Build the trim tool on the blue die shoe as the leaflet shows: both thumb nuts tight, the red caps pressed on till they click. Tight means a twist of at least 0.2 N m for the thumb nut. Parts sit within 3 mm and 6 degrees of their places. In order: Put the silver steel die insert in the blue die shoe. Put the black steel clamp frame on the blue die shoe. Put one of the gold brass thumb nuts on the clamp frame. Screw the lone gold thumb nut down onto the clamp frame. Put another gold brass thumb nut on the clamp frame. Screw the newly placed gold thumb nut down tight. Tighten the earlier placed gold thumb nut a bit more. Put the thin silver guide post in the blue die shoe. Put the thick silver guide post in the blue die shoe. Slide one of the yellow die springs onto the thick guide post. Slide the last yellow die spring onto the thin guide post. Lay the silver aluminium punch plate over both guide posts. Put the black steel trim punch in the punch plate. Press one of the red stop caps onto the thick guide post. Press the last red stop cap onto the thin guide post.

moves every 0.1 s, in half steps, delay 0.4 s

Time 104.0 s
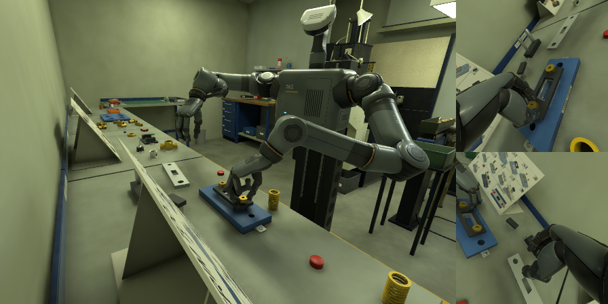C518 R468552445500600500447500415032t517522624i526571625m506571624r487540567e479504557 L512579389499600500600501497016t517467622i525436624m506434624r487458557e623554396

Lt500501500i500498500m500498500
Lt500501500i500498500m500498500
Lt500505500i500495500m500495500r500500501
Lt500509500i500495500m500495500r500501505
Lt500508501i500497500m500498500r500501505
Lt500504501m500501500r500501505
Lr500501505
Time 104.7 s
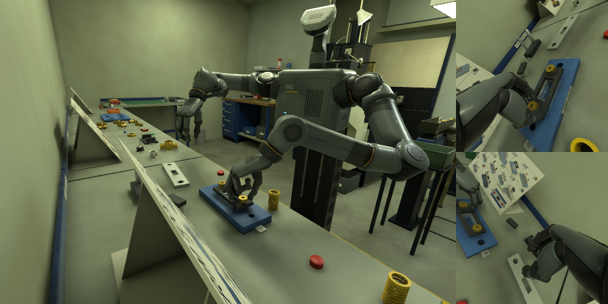C518 R468552445500600500447500415032t517522624i526571625m506571624r487540567e479504557 L512579389499600500600501497022t517470622i525433624m506430624r487458557e623554396

Li500499500r500501505
Lr500500503
hold
hold
